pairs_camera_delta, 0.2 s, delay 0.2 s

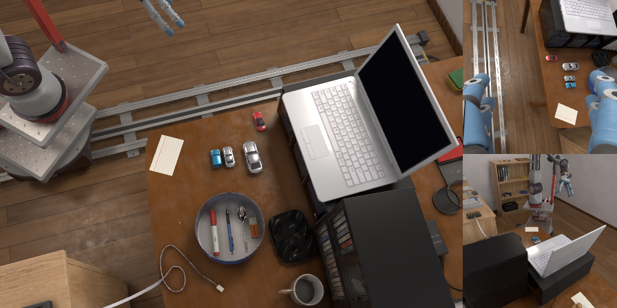R -154 -380 1103, 61 44 65, 12 77 -63, 126, tips 18 -74 147, 18 74 147, -18 74 147, -18 -74 147. Base. Camera 1254, 0 -36 -93

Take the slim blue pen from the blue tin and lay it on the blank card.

position x=+3 y=+12 z=-5 rotation rx=+0.0 ry=+0.2 rz=+0.5 thumb thumb_x=+0 thumb_y=+1 thumb_z=+0 index index_x=+0 index_y=-1 index_z=+0 middle middle_x=+0 middle_y=-1 middle_z=+0 ring ring_x=+0 ring_y=+1 ring_z=+0
